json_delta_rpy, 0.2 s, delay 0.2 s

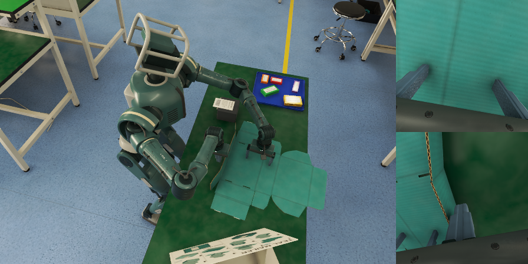R 364 -59 76, 14 12 -98, -99 2 -14, 0. L 545 58 15, 0 0 -100, -100 2 0, 109. Base. Camera 529 -868 1215, -21 62 -76, 93 35 3

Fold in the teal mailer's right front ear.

{"right": {"position": {"x": -3.4, "y": -36.6, "z": -13.8}, "rotation": {"roll": 4.3, "pitch": 1.3, "yaw": 0.3}}, "left": {"grip": 1.00}}
